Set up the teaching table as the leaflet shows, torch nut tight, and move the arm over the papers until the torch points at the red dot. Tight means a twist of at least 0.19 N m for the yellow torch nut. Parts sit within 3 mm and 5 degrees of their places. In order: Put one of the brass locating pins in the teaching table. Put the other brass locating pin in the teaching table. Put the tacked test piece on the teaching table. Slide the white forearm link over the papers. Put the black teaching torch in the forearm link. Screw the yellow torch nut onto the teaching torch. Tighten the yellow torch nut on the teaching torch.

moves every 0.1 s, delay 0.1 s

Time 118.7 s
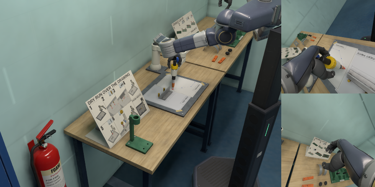C535 R650674774480594528444466576041t515519624i523574625m506575625r490540566l478539559e705701712 L556749687500600499415499447057t515490624i523418625m507417625r490460563l478461557e537678602

L500499499500461500500r500500502e493480480
L501500499500465500500
L501500498501470500500
L502499498501473500500e497486499
L502499499500474499500e502508494
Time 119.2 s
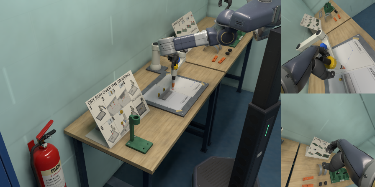C535 R650675774480594528444466576041t515519624i523574625m506575625r490540566l478539559e705701712 L556749687500600500470500405057t515490624i523418625m507417625r490460566l478461559e533668592

L502500499500472499500
L500500499500468500500
L500499499500466501500
L499499499500461501500
L500499500500455501500
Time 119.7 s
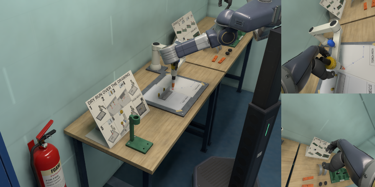C535 R650675774480594528444466576041t515519624i523574625m506575625r490540566l478539559e705701712 L557749686501600500524500403057t515490624i523418625m507417625r490460566l478461559e538681588

L500500500500457501500e521536525
L501500499499464501500
L500500498499478501500
L501501498499491500500
hold
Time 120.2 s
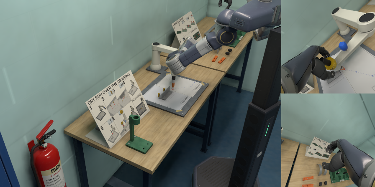C535 R651675774480594527444466576041t515519624i523574625m506575625r490540566l478539559e705701712 L557749687500600501579500439057t515490624i523418625m507417625r490460566l478461559e547698596

L500500498
hold
hold
Lt500493500i500506500m500506500
Lt500491500i500508500m500509500
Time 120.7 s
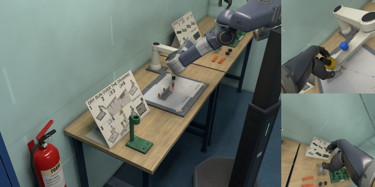C535 R651675774480594528444466576041t515519624i523574625m506575625r490540566l478539559e705701712 L557749687500600500580500440057t515490624i523418625m507417625r490460566l478461559e548699597

Lt501494500i500503500m500502500
Lt500497500i500503500m500503500
Lt500502500i500505500m500505500
Li500505500m500505500
Lt500499500i500501500m499500500
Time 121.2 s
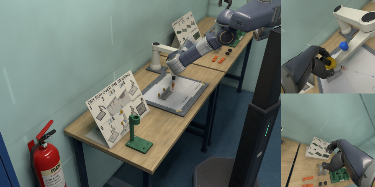C535 R651675774480594528444466576041t515519624i523574625m506575625r490540566l478539559e705701712 L557749687500600500580500440044t515484624i524425625m507425625r490460566l478461559e548699597

Lt501491499i500501499m499501499r500500499
Lt501484498i500504499m500504499r500500497l501499497
Lt501481497i499507499m500508498
L500499499501503500500t501483497i499508499r500500497
L500499499501512500500t501483497i499510499m500509498r500500497l501500498
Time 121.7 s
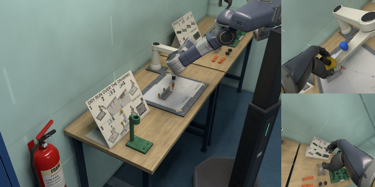C535 R651675774480594528444466576041t515519624i523574625m506575625r490540566l478539559e705701712 L557749687500600500580500440041t515482624i524425625m506426625r490460563l479460557e548699597

L500500499500522500500l500500498e489485485
L500500499500534500500r500500497l500500498
L500500499500542500500t501482497r500499497l500500498e479464481
L501500498500541500500
L501500498500538500500r500499497l500499498
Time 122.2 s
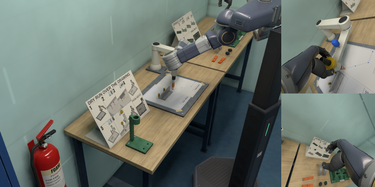C535 R651675774480594528444466576041t515519624i523574625m506575625r490540566l478539559e705701712 L557749687500600500536500407040t516482624i524426626m506426625r490459559l479460554e541688589

L501500498500536499500
L500500498500531499500
L499500498500526500500r500499499l500499499
L499500498500525500500
L499500499500526500500
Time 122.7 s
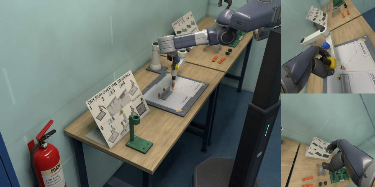C535 R651675774480594528444466576041t515519624i523574625m506575625r490540566l478539559e705701712 L556749687500600500473499404040t516482624i524426626m506426625r490458556l478458551e533667592

L501500499500532500500e510538501
L501500499500538500500e515548508
L501500499500542499500
L501500499500548500500t499483496r499499499
L501500499500553500500
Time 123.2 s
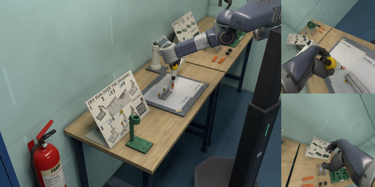C535 R650675774480594528444466576041t515519624i523574625m506575625r490540566l478539559e705701712 L556749687500600500416500445040t516482624i524426626m506426625r490458556l478458551e538682601

L501500499500555500500
L501500499500556500500e514487563
L501500499500556501500e518481563
L500500499500553501500
L500500499500548501500e523486547
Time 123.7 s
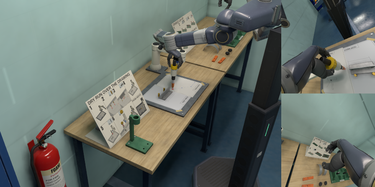C535 R650675774480594528444466576041t515519624i523574625m506575625r490540566l478539559e705701712 L557749687501600500406501534040t515482624i524426626m506426625r489457556l478458551e544677626

L500499499500542501500
L500499499500531501500
L500500499500520501500
L499500499500510502500
hold
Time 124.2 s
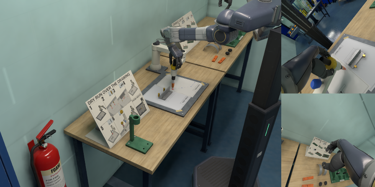C535 R651675774480594528444466576041t515519624i523574625m506575625r490540566l478539559e705701712 L557749687501600499441501580040t516481624i524426626m506426626r489457556l478458551e552673641

L499499499500501501500
hold
hold
hold
L500500499501498500500t499489498i499506499m500506498
L500500499501495500500t500497500i500501500m500501500
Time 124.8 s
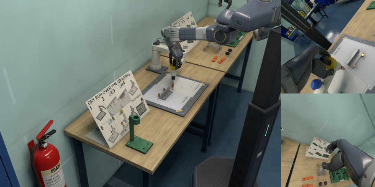C535 R651675774480594528444466576041t515519624i523574625m506575625r490540566l478539559e705701712 L557749687500600499442501581040t516481624i524426626m506426626r489457556l478458551e553673641

L500499500500487500500t500501500i500499500m500499500
L500500500500477500500t501503500i500498500m500498500
L500500500501465501500t501504500i500497500m500497500e485504478
L500499499500456501500t500506500i499495500m500495500r500500501l500500501
L499499498500451500500t500505500i499493500m500493500r500502504l501502503
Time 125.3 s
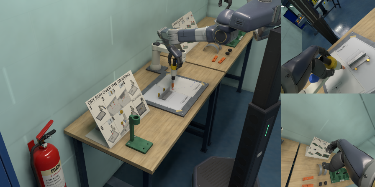C535 R651675774480594527444466576041t515519624i523574625m506575625r490540566l478539559e705701712 L557750688500600500418500557046t516484624i525422626m506423626r489457556l478458551e549674636

L499500497501448499500i499496499r500501504l500501503e479510449
L499499497501448500500t500502500m500498499r500502506l501502505
L500499497500448500500
L500499499501448500500r500500504l500500503e493509447
L500499499501449500500r500500502l500500502
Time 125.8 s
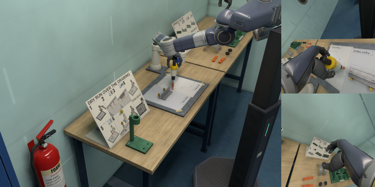C535 R650675774480594528444466576041t515519624i523574625m506575625r490540566l478539559e705701712 L556750687500600499406499465057t515489624i524417625m506417625r490460562l478461556e538680608

L500500498501455500500r500500502e497497462
L501500498501460500500r500500502l501500501
L500500498500463500500l501500501
L501500498500466499500r500500501e498493489
L502499498500468499500e505512488
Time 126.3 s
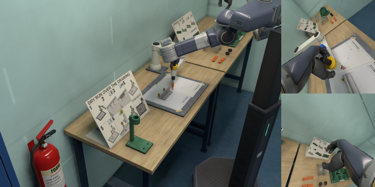C535 R651675774480594528444466576041t515519624i523574625m506575625r490540566l478539559e705701712 L555750687500600499468499405057t515489624i524417625m506417625r490459565l479460559e536676589

L503499498500468500500e513530488
L501499499500464501500
L500500499500460501500
L500500499500457501500
L500499499500452501500
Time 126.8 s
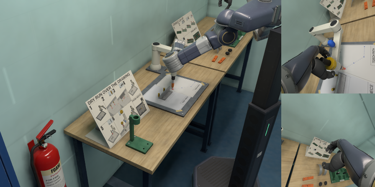C535 R650675774480594528444466576041t515519624i523574625m506575625r490540566l478539559e705701712 L556750687501600500526500403057t515489624i524417625m506417625r490459566l479461559e543691585

L500500498500452501500e525533529
L501501498499460501500
L501501498499472500500
L501501498499486500500
hold
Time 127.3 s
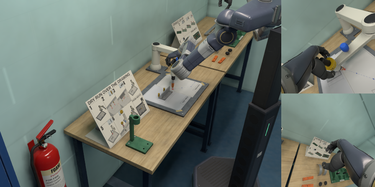C535 R651675774480594527444466576041t515519624i523574625m506575625r490540566l478539559e705701712 L556749687501600501585500447057t515489624i524417625m506417625r490459566l479461559e555707596

hold
hold
hold
hold
hold
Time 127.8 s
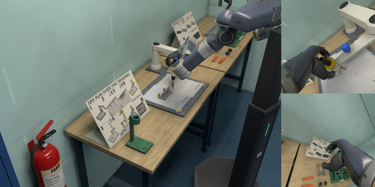C535 R651675774480594528444466576041t515519624i523574625m506575625r490540566l478539559e705701712 L556749687500600500586500450057t515489624i524417625m506417625r490459566l479461559e556707598

hold
hold
L500500498t500492500i500508500m500507500
Lt500498500i500502500m500502500
Lt500493500i500503500m500502500r500500499
Li500505500m500504500r500500501
